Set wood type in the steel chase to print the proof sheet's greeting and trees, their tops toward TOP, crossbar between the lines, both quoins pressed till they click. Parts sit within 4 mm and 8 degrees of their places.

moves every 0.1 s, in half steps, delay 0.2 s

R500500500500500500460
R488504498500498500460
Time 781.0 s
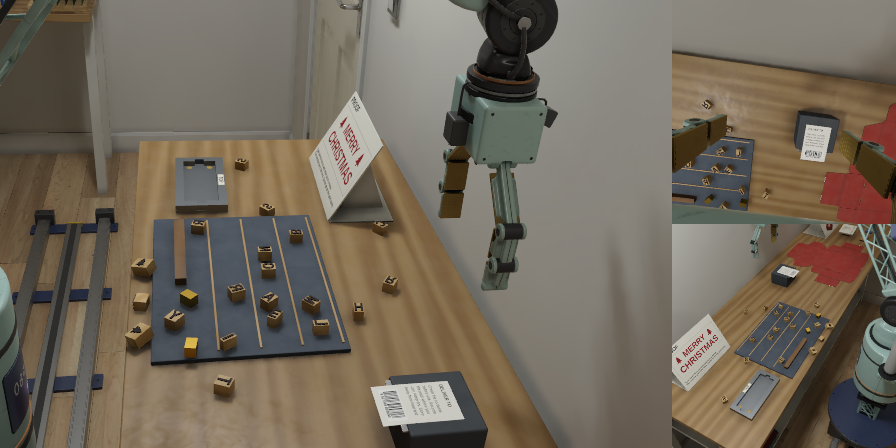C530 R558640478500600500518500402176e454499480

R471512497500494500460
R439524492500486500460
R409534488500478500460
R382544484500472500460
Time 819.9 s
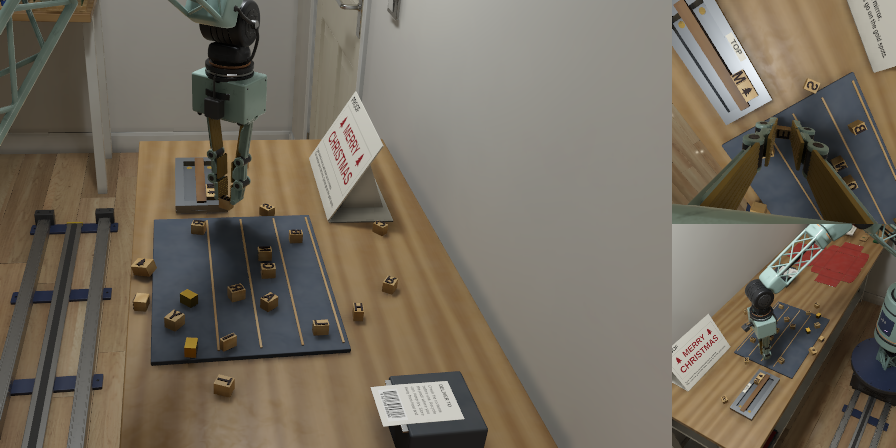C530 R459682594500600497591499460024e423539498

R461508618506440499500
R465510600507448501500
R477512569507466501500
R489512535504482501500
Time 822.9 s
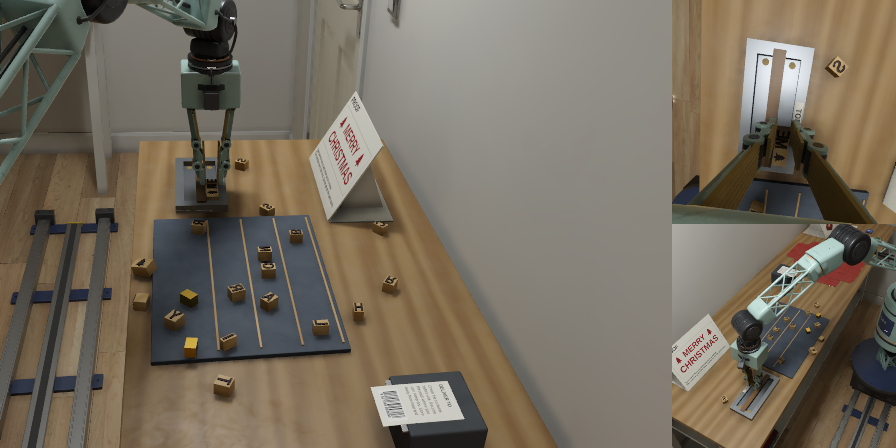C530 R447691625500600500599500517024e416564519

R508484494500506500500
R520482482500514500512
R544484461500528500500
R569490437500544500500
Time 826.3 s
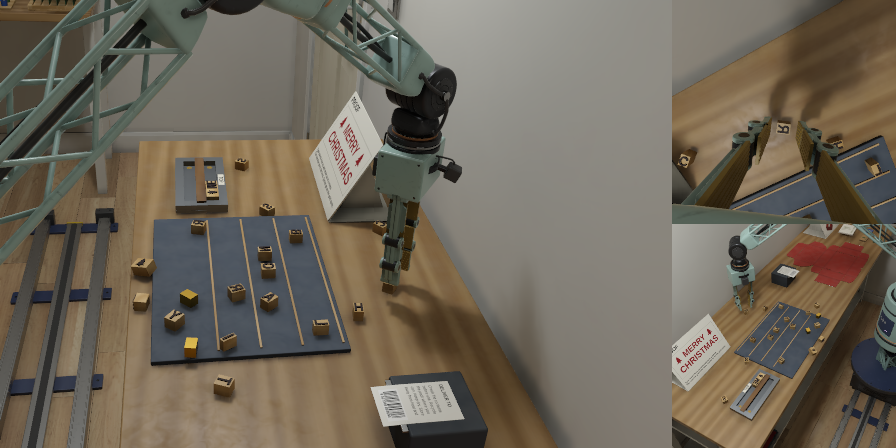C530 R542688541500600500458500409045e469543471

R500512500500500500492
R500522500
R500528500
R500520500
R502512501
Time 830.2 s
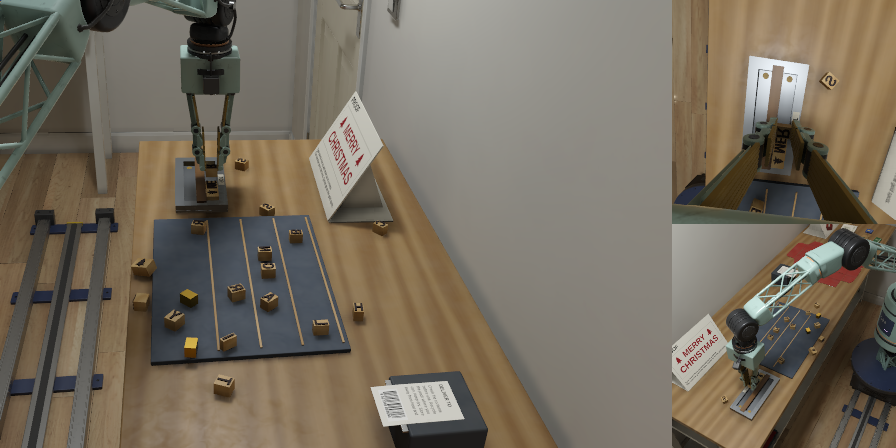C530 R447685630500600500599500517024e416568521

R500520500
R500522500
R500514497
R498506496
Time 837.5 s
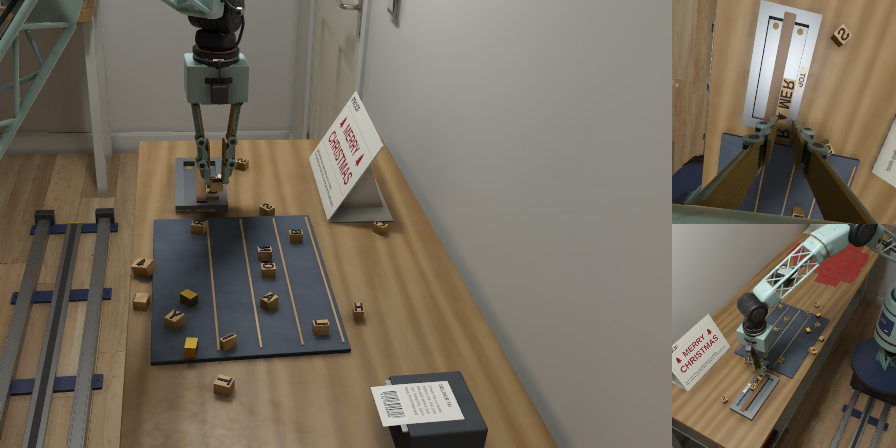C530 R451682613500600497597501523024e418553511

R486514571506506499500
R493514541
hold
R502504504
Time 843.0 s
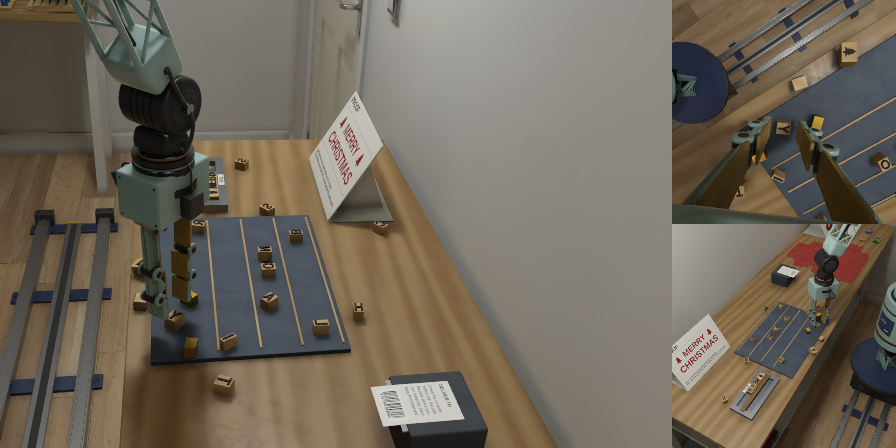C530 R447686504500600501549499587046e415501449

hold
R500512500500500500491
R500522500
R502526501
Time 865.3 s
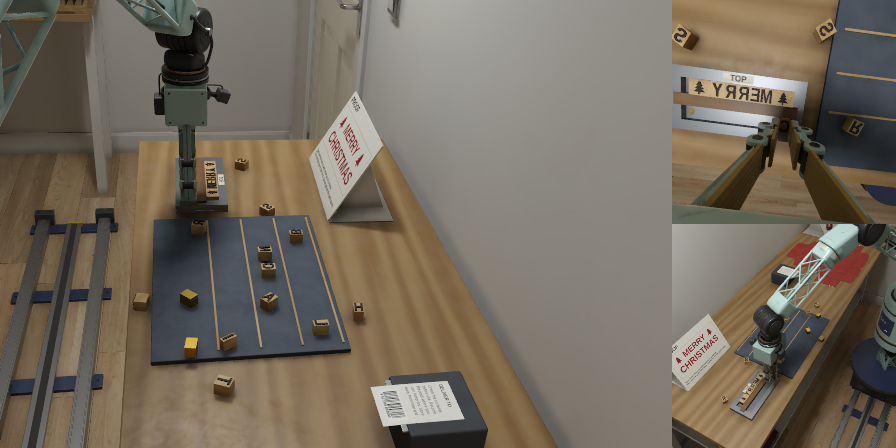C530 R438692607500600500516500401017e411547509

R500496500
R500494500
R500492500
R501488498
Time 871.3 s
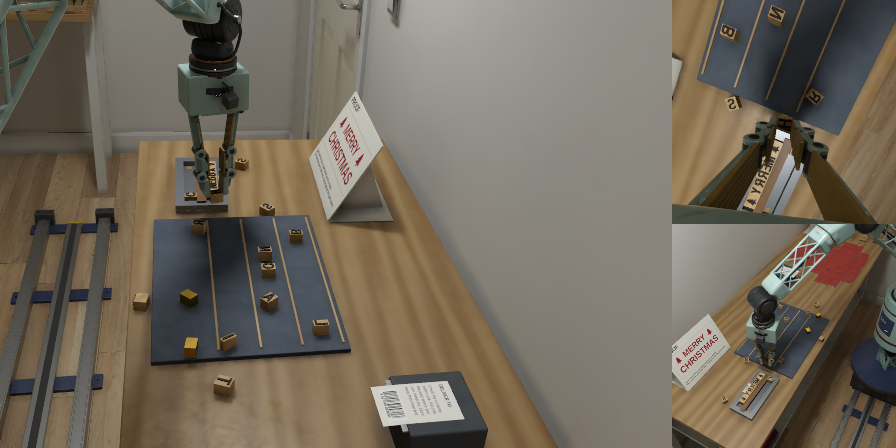C530 R450683600501600498407500462024e418541501

R456512554504522501500
R477510528504512501500
R494506511
R499502502
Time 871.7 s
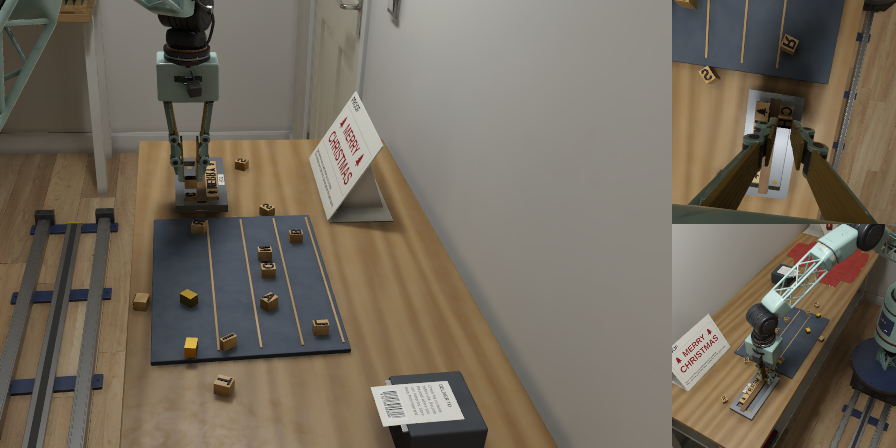C530 R437684615501600498402500482024e410551511

hold
R500500500502500501500
hold
hold
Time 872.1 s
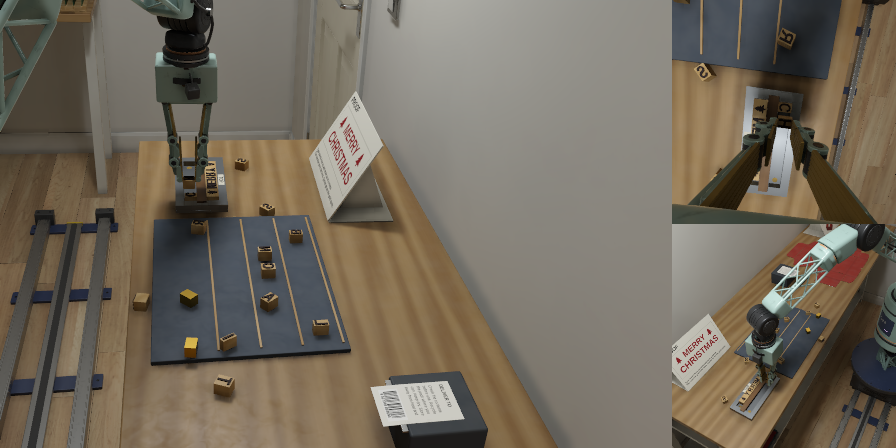C530 R437685615500600500401500483024e410551512

R500510500
R501518498
R501522498
R501514498
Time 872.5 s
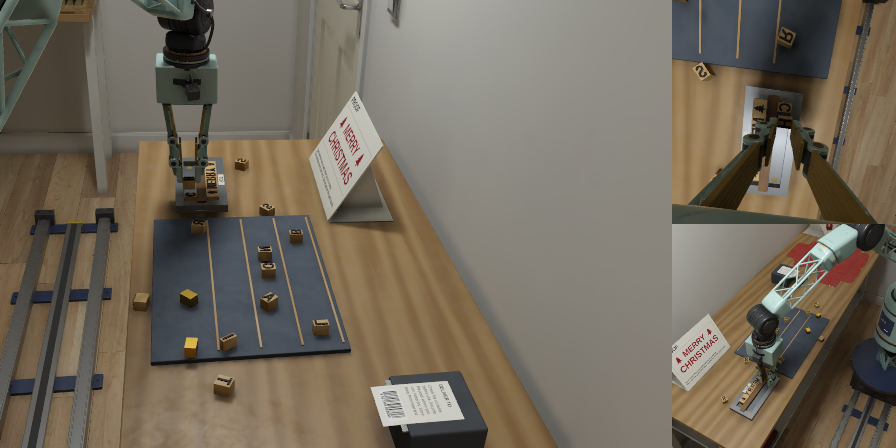C530 R437686615499600500401499483024e410551512

R504506498
R507502495
R507502495
R504506495
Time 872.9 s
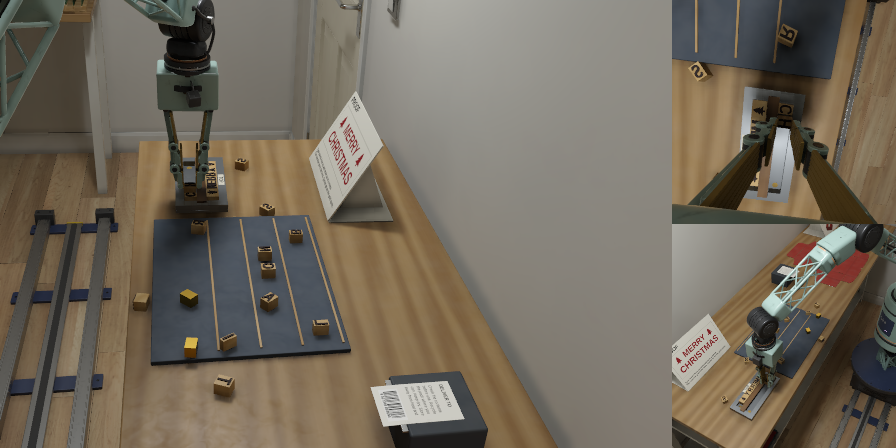C530 R437688615500600500401500483024e411552512

R502512494
R501514496
R501512498
R500508500
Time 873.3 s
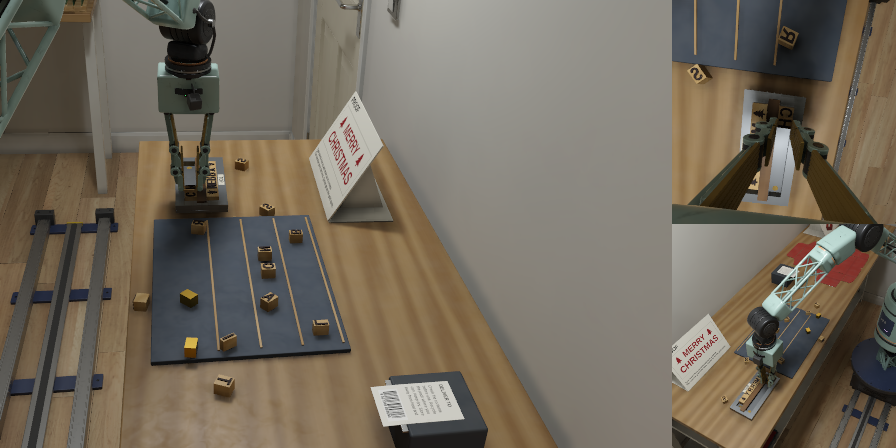C530 R438690614500600500401500483024e411552512

hold
hold
hold
R500498500500500500515
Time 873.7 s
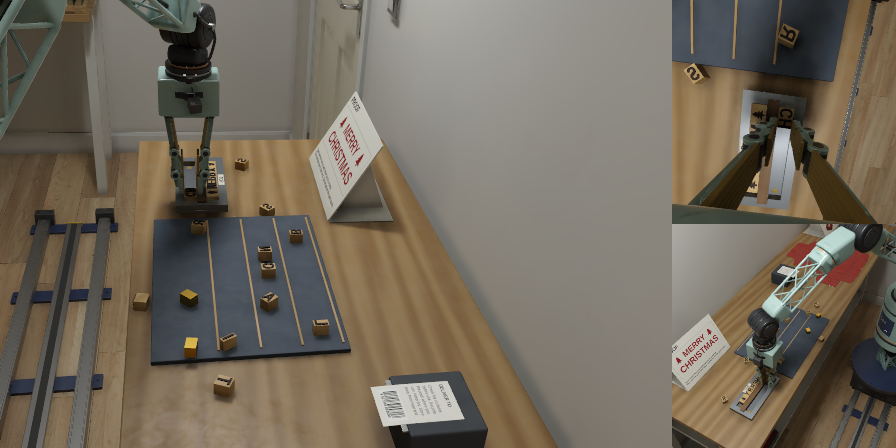C530 R438691614499600500401499483024e411552512

R500498500500500500508
R500496500
R500494500
R500492500
R500488497
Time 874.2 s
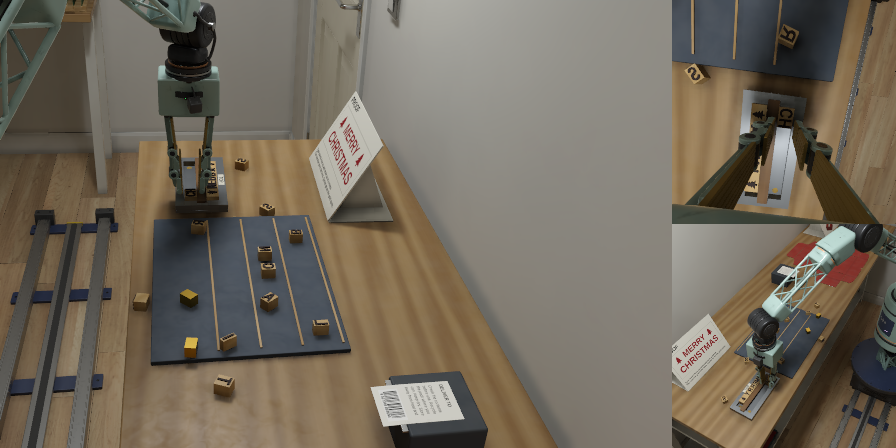C530 R438691614499600500401499483033e411552512

R504484483498504499500
R509480464500508500513
R518484424500516500500
R527488391500524500500
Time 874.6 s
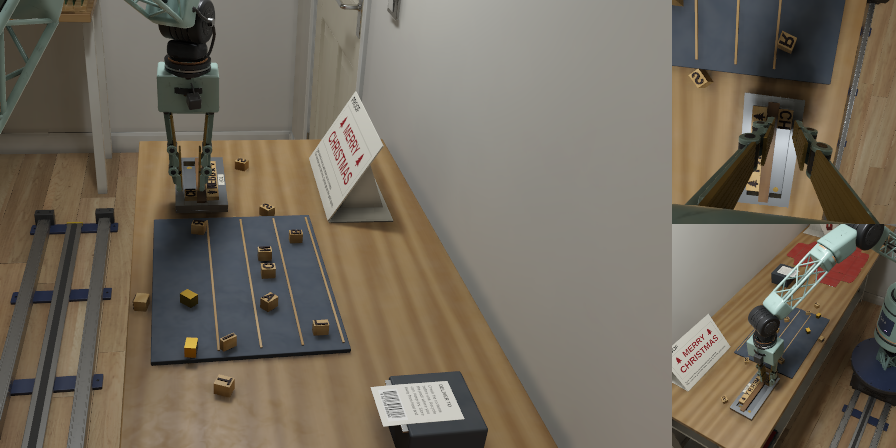C530 R438688612500600500401500485033e411550511

R531494370500528500500
R531496370499528502500
R524498398496524502500
R516498433494516501500
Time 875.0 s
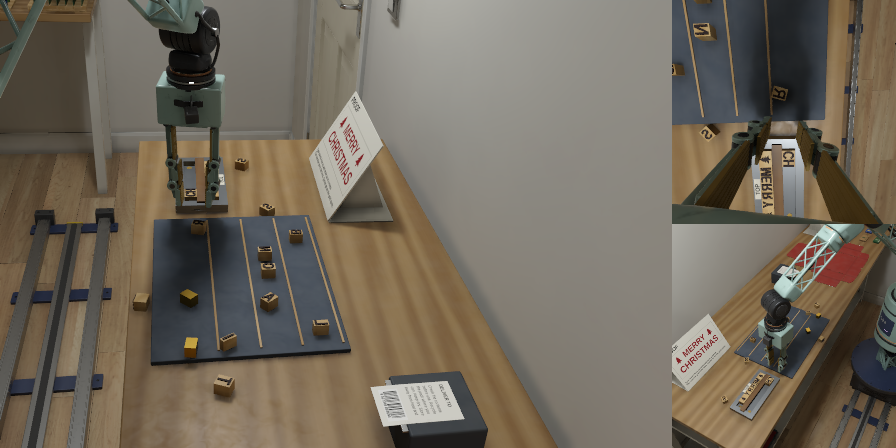C530 R444686589500600502400500502046e413536498

R507500469
hold
hold
R499500502497500500500
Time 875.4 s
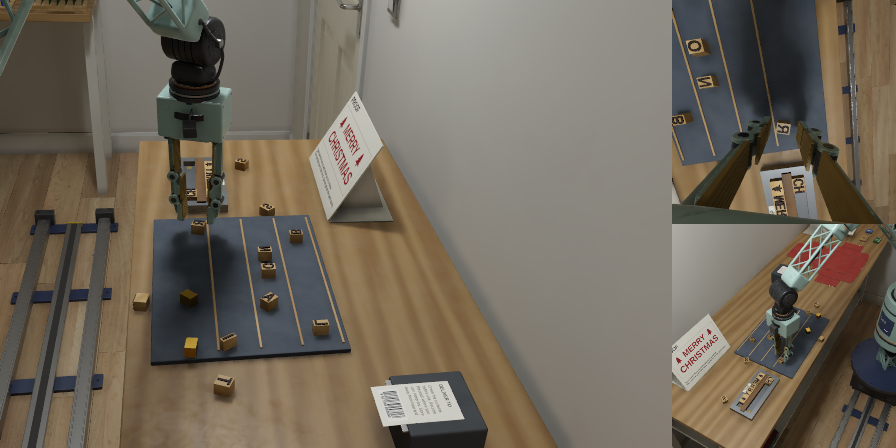C530 R447686577500600502401500512046e415527489

R500502500500500500491
R500512500500500500500
R500522500
R500526500
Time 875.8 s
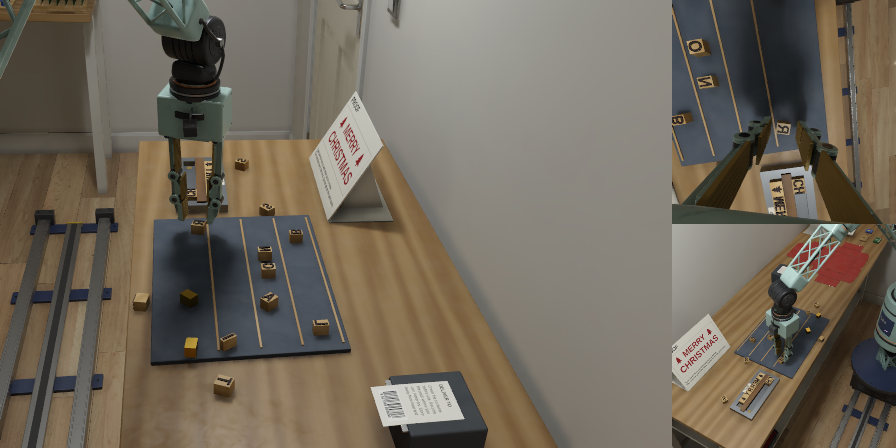C530 R447686577500600501401500511038e415528490

R500520500
R500512500
R500506500500500500481
R500502500
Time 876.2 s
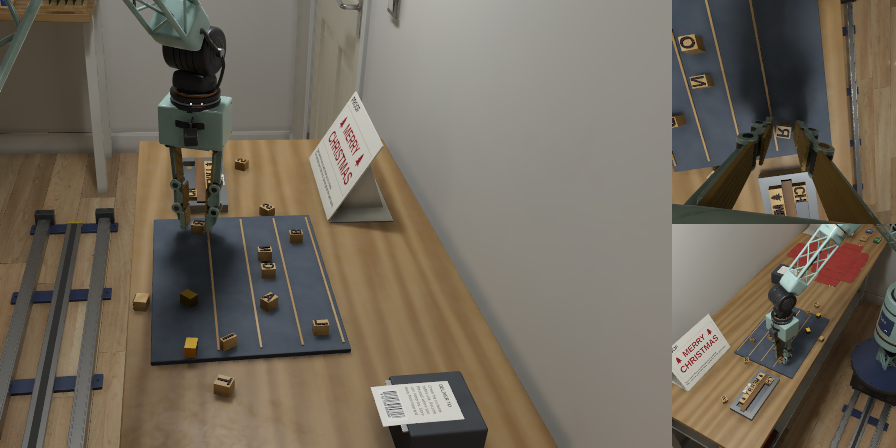C530 R447691577500600500401500511037e416530492

R500502500
hold
hold
hold
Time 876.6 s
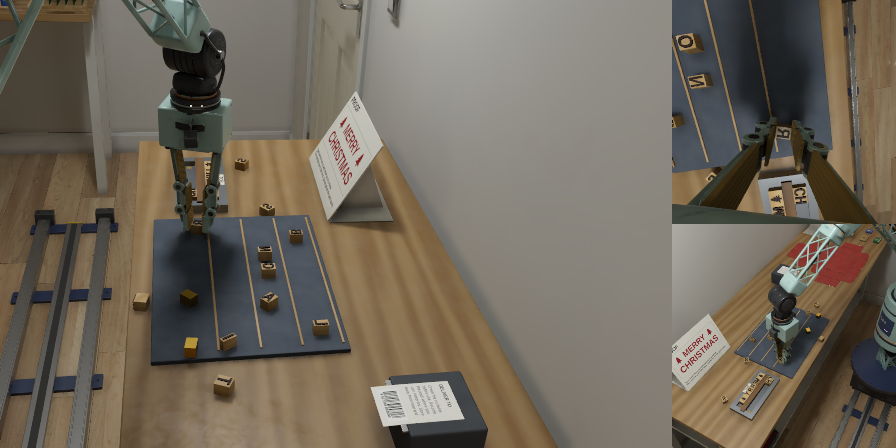C530 R447692577500600500401500511025e416531492

hold
R500492500500500500490
R500480500
R500466503500494500500
R499460507498484499500
R496468515497466500500
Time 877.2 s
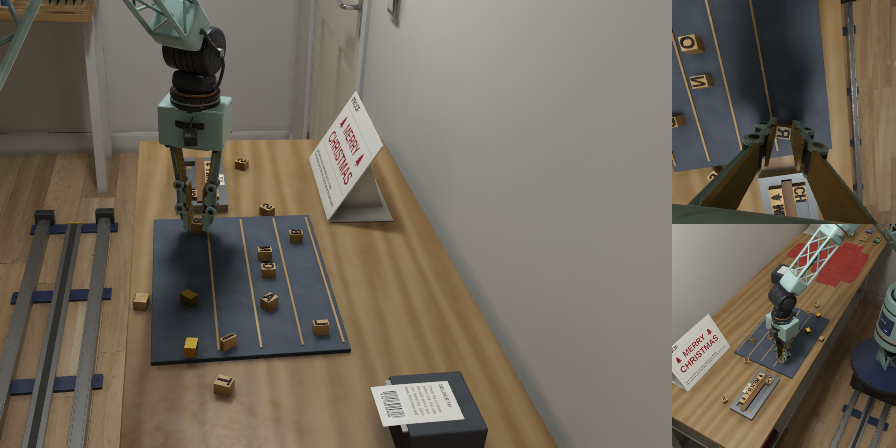C530 R447690577500600500401500511024e416530491

R494480523497448500500
R493494531500432500500
R492500535500424500500
R492502535502422501500
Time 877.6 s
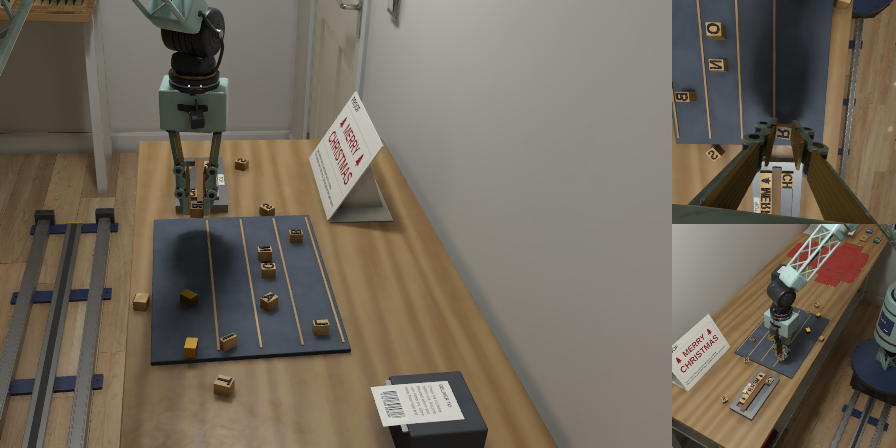C530 R446683580500600499401500488024e415529490

R492500535502422501500
R491500534503422500500
R492500535503422500500
R492502535500422500500
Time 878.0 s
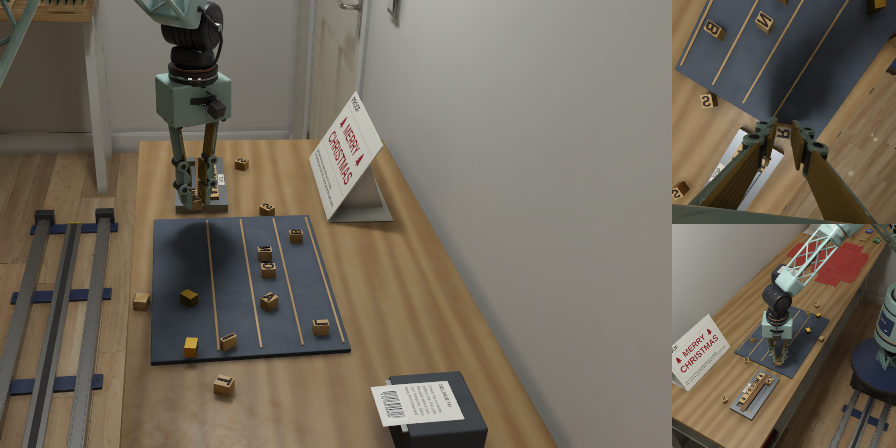C530 R444683587500600499422499437024e414532495

R492498535500420500500
R492500535502420501500
R492500532503422500500
R492502535503422500500
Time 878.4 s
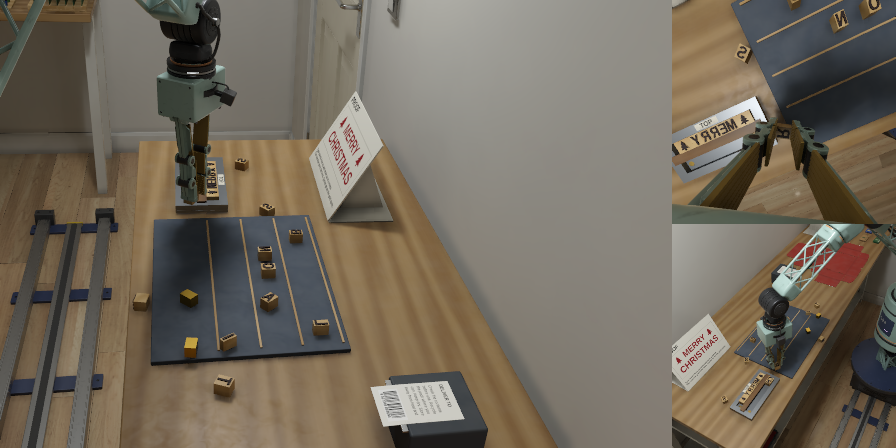C530 R443683594500600499470499405024e413536499

R491500534503422500500
R492500535500422500500
R491502534500422500500
R491502536500422500500
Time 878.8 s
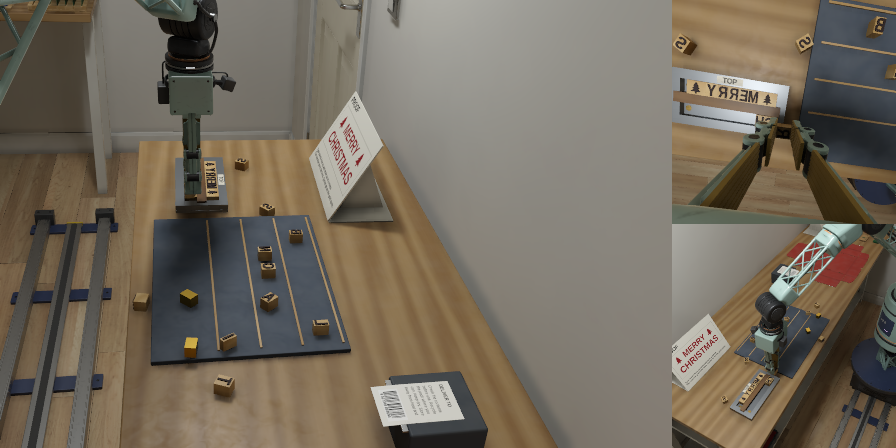C530 R441683601500600500526500403024e412540503

R492500535503422500500
R492500535503422500500
R493500533503422500500
R492500535502422501500
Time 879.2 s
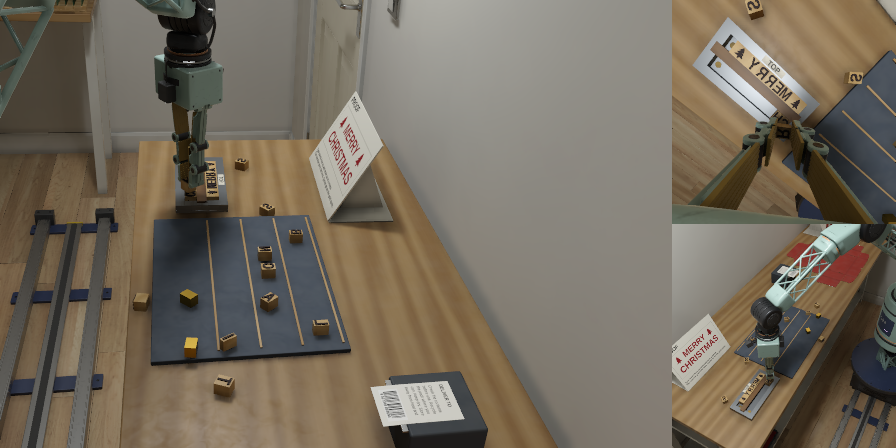C530 R439683608500600499574499433024e411545507

R492502532500422500500
R492506532500430500500
R493506528503440500500
R496510517503460500500
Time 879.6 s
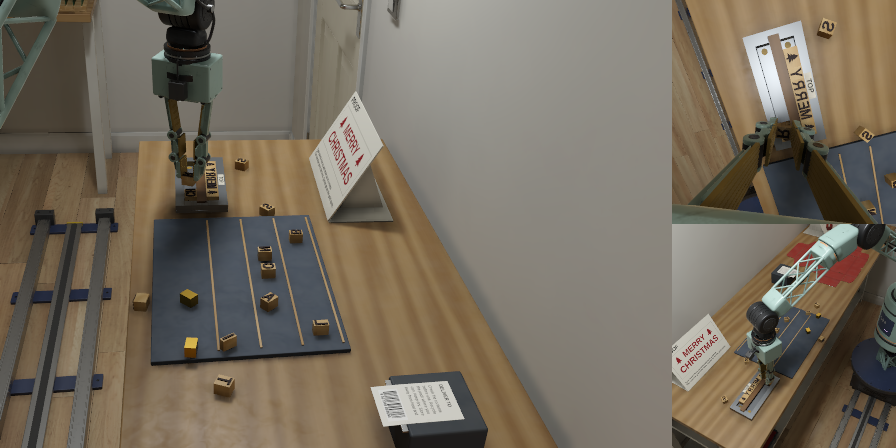C530 R437683615500600499599500484024e410550511

R497510507503478500500
R499506504
hold
hold
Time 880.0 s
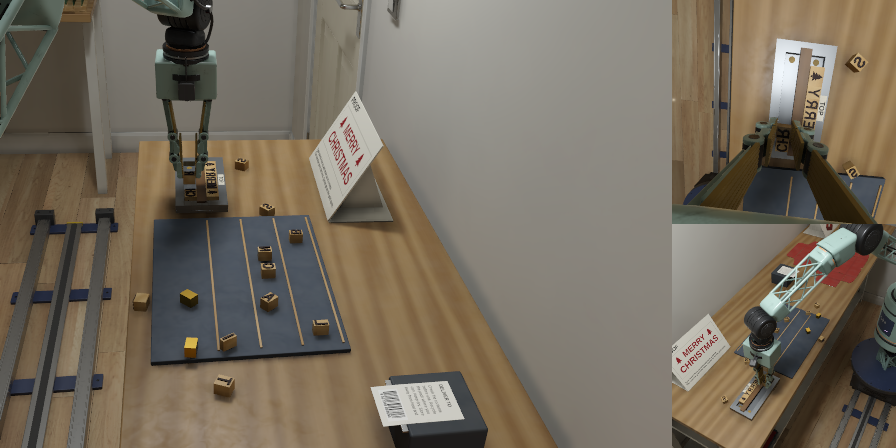C530 R436685619500600500599500516024e410554514

hold
R498510499
R498518499
R498520499
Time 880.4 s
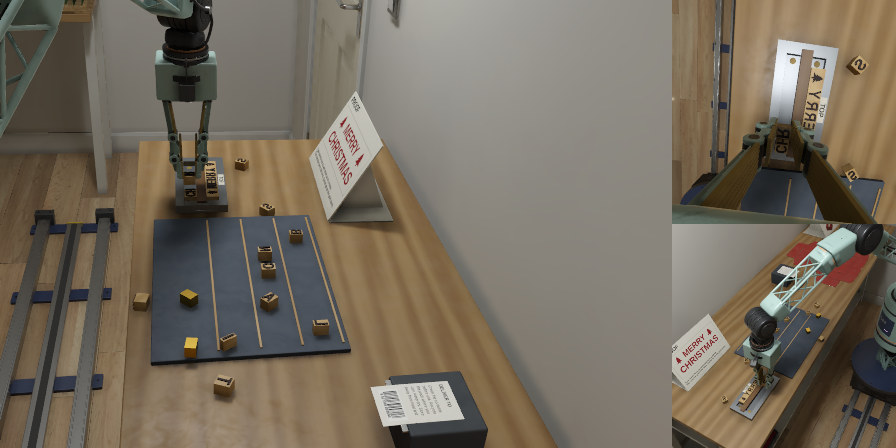C530 R436685619500600501599500517024e410554514

R501512498
R504506498500500500500
R508504496
R507504495
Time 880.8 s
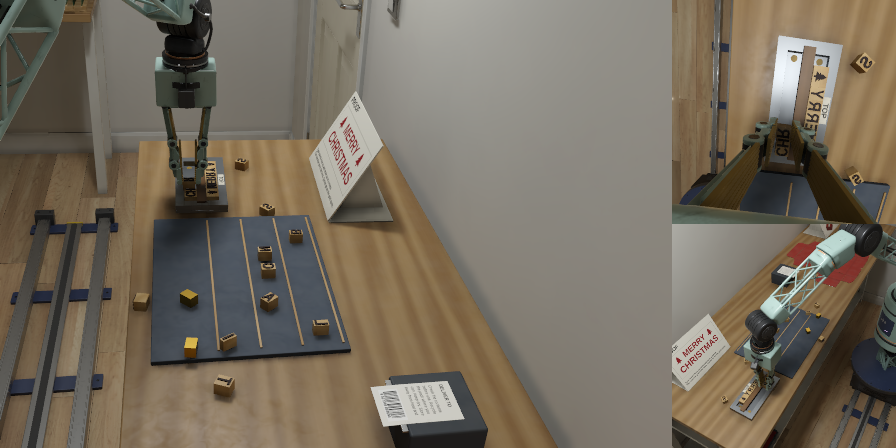C530 R436688619500600501599500517024e410555514

R502506494
R501510496
R501512496
R500510497
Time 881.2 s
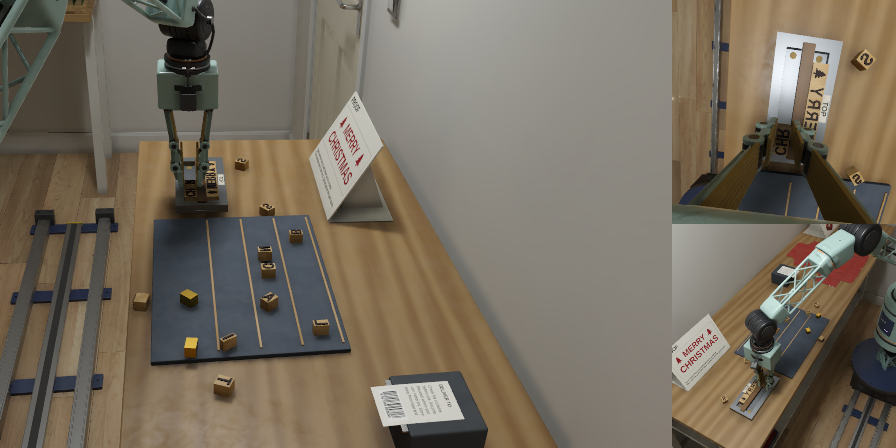C530 R437690618500600501599500517024e410555514

R498506499
hold
hold
hold
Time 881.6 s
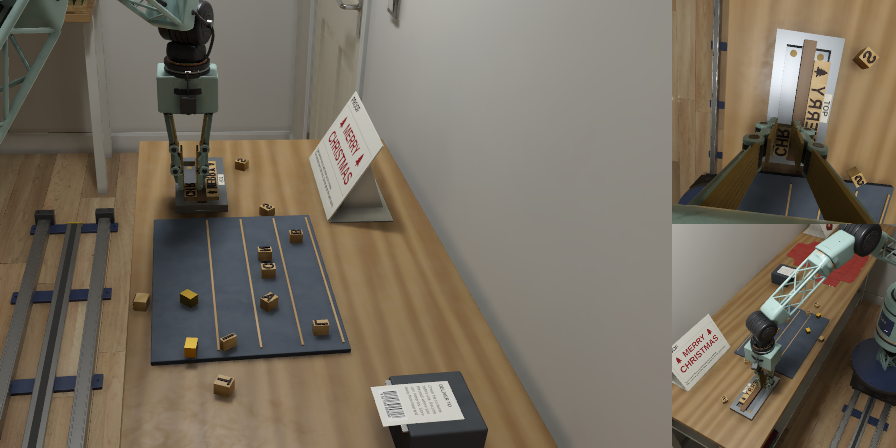C530 R437691618500600501599500517024e410555514

R500500500499500502515
R500498500499500502508
R500496500
R500494500
R500492500
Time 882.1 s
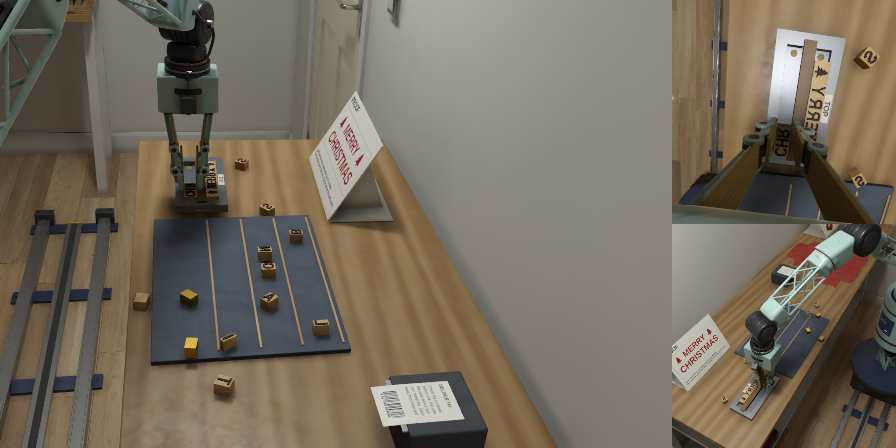C530 R437691618500600500599500517029e411555515

R500490497
R504484485500498500500
R508480468500496500513
R517482431500492500500
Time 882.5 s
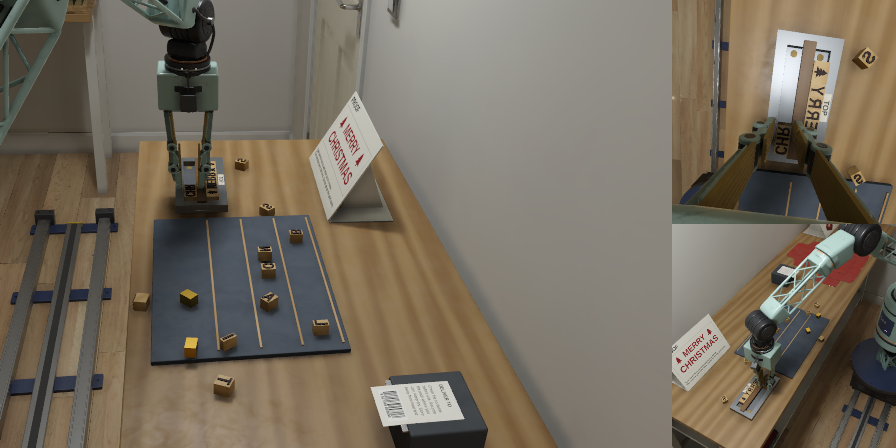C530 R437689618500600500599500517033e411555514

R526490398500488500500
R535496371500484500500
R537496360499482502500
R535496356497482500500
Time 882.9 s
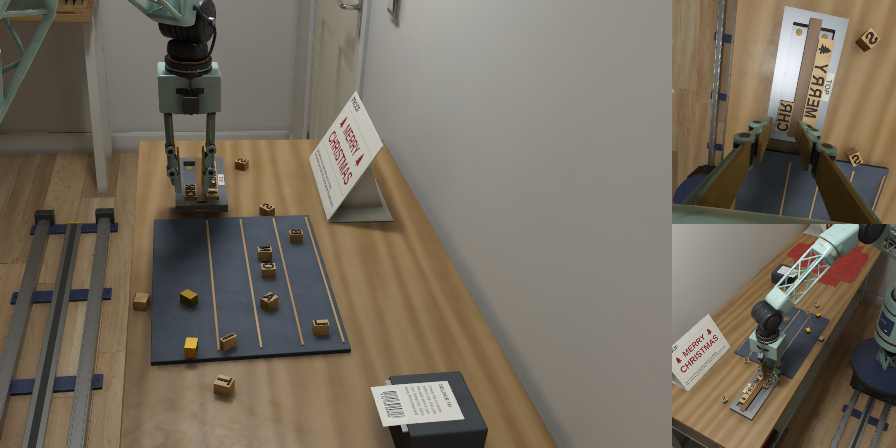C530 R440687605500600501598500522045e412544506

R538498355496482499500
R538498355494482501500
R536498357494482501500
R536498357494482501500
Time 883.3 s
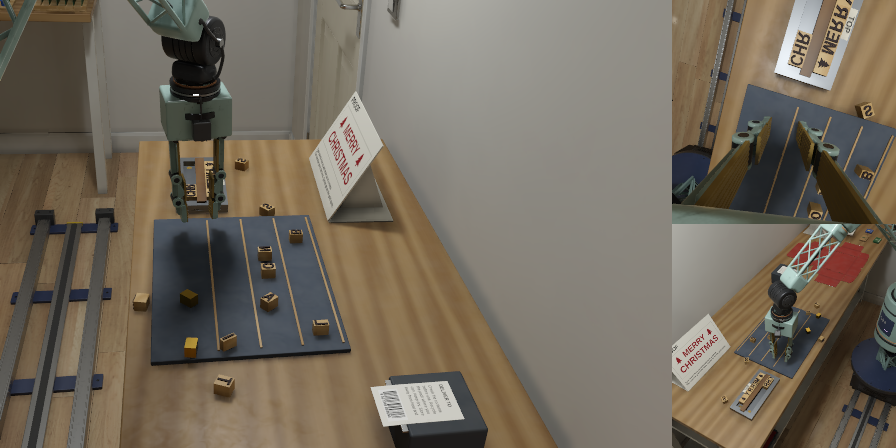C530 R448686575500600503594499535046e416527488

R538498355494482501500
R539500357493484499500
R536500357493484499500
R535500358493482499500
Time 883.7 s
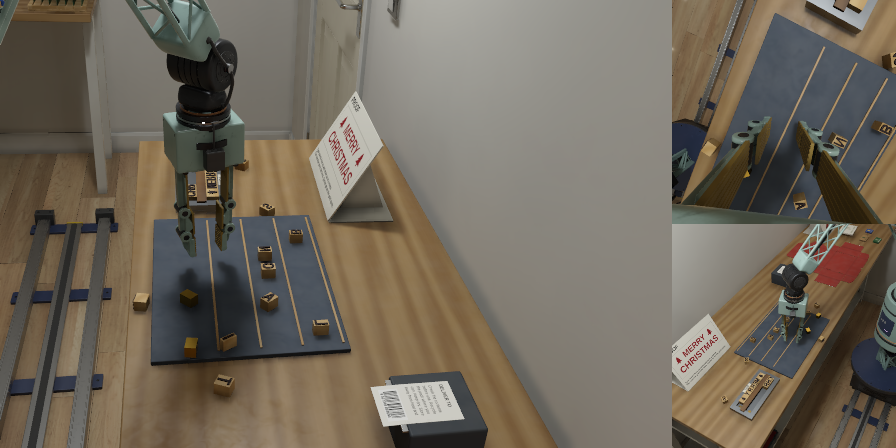C530 R456686546500600503588499547046e420515471

R538500358494482501500
R537498363494484501500
R535498371494484501500
R525500402494488498500
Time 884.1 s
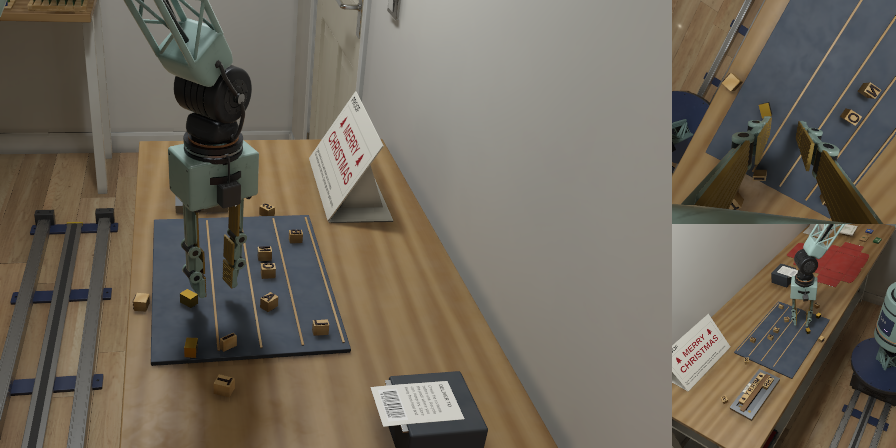C530 R464686516500600503582499558046e425507455

R516500436494492498500
R508502471
R505500491
hold
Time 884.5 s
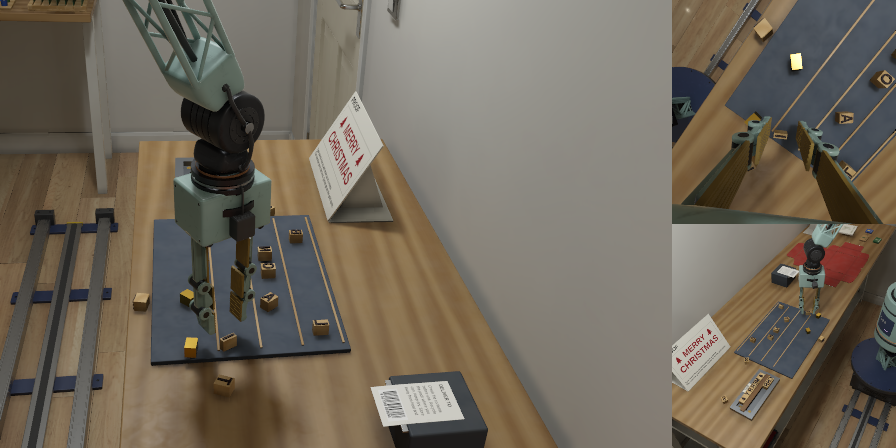C530 R469686495500600503576498564046e428503443

hold
hold
hold
R500512500500500500491
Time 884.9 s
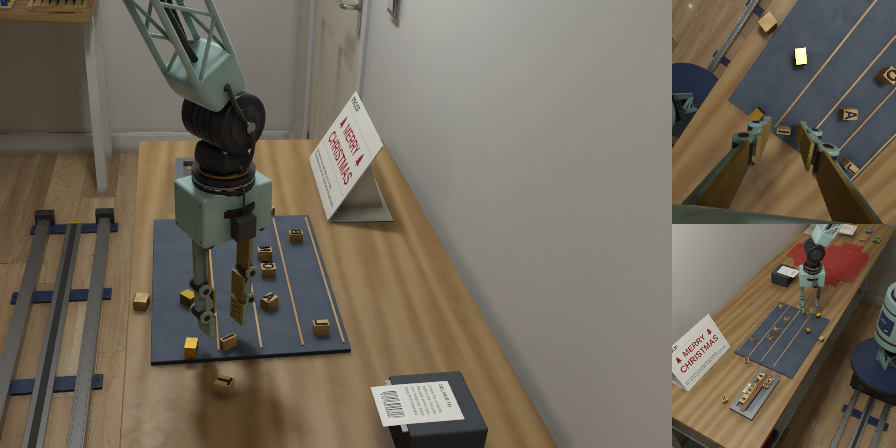C530 R469686494500600501576500565046e428503444

R500522500
R502526501
R500520500
R500514500
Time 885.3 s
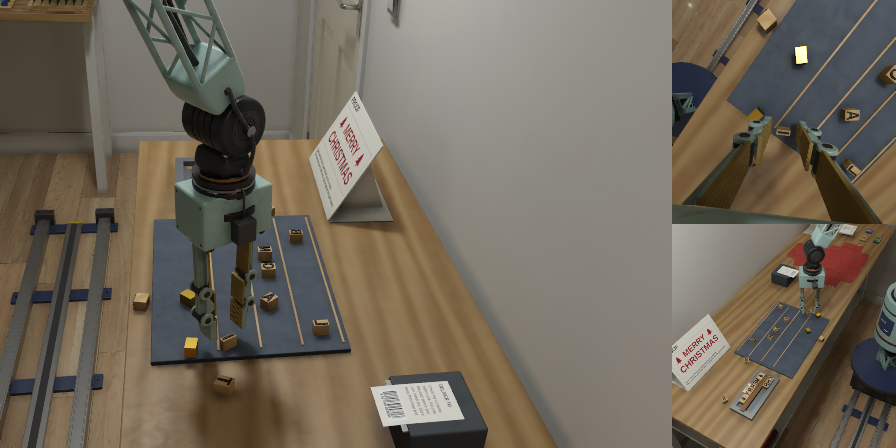C530 R470688494500600500576500565038e429504445

R500506500498500499481
R500502500
R500502500500500500500
R500502500
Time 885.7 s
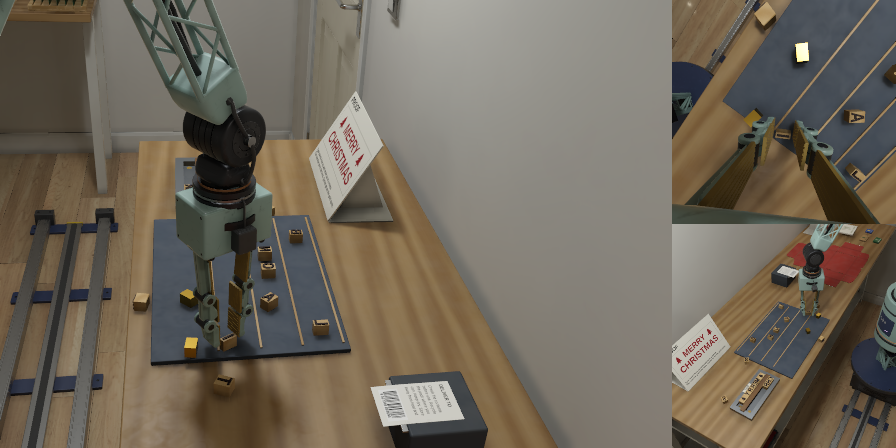C530 R470691494500600500576500565028e431505447

hold
hold
R500492500500500500490
R499480502
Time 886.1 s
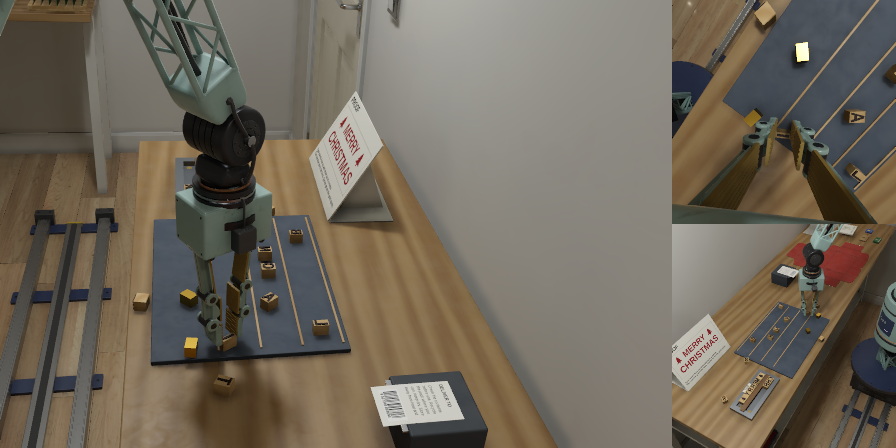C530 R470691494500600500576500565024e431505447

R497466513
R493460531500504500500
R483468566499508502500
R475482598499512502500
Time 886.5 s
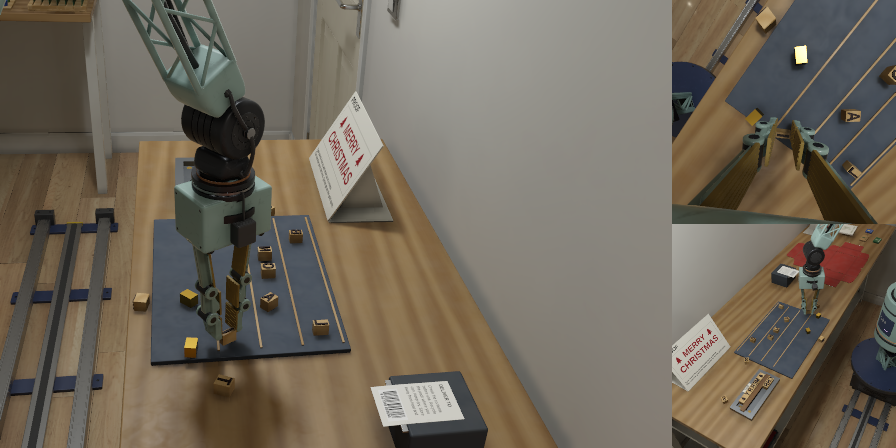C530 R469688495500600500576499565024e428504445

R469494627499514502500
R466500637502514501500
R465502642504516501500
R463502640506516499500
